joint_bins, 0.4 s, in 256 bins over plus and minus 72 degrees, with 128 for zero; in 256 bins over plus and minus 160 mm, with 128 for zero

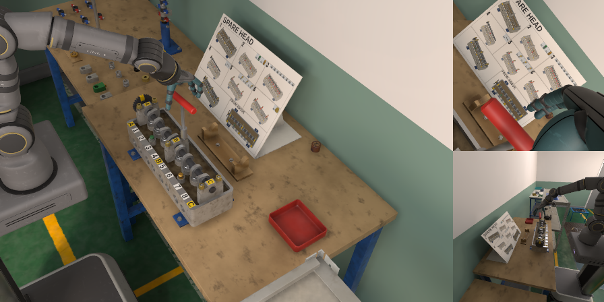R joints 11 3 -11 109 29 41 -49, 477 -97 285, -5 0 -100, 98 17 -4, 81, tips 13 -8 104, 18 87 105, 3 87 105. Torso joints 585. Base. Camera 29 -981 1101, 39 58 -72, 84 -54 2

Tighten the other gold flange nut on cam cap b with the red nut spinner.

124 134 128 114 107 144 153 255 128 128 128 128 128 128 128 128 128 128 128 128 128
